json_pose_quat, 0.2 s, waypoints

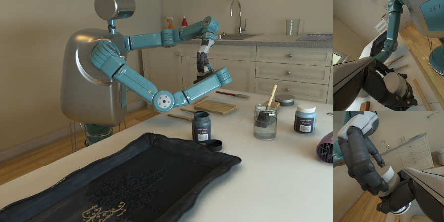R 549 -37 873, -67 65 -37, 70 72 0, 54, tips 15 12 126, 21 88 128, 4 73 126. L 562 -51 938, -1 0 -100, 43 90 0, 70, tips 15 -4 124, 21 -89 125, 4 -89 125. Camera 311 -1422 1220, 4 94 -34, 100 -7 -7
{"right": {"position": [0.549, -0.037, 0.873], "rotation": [0.520, -0.310, -0.767, -0.212], "gripper": 0.054, "thumb": [0.015, 0.012, 0.126], "index": [0.021, 0.088, 0.128], "middle": [0.004, 0.073, 0.126]}, "left": {"position": [0.562, -0.051, 0.938], "rotation": [0.003, -0.220, -0.976, 0.002], "gripper": 0.070, "thumb": [0.015, -0.004, 0.124], "index": [0.021, -0.089, 0.125], "middle": [0.004, -0.089, 0.125]}}

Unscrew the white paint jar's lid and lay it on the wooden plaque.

{"right": {"position": [0.549, -0.037, 0.874], "rotation": [0.519, -0.310, -0.767, -0.212], "gripper": 0.039, "thumb": [0.017, 0.031, 0.125], "index": [0.021, 0.075, 0.128], "middle": [0.005, 0.065, 0.123]}, "left": {"position": [0.561, -0.051, 0.939], "rotation": [0.003, -0.256, -0.967, 0.001], "gripper": 0.061, "thumb": [0.015, -0.009, 0.124], "index": [0.021, -0.084, 0.125], "middle": [0.004, -0.084, 0.125]}}
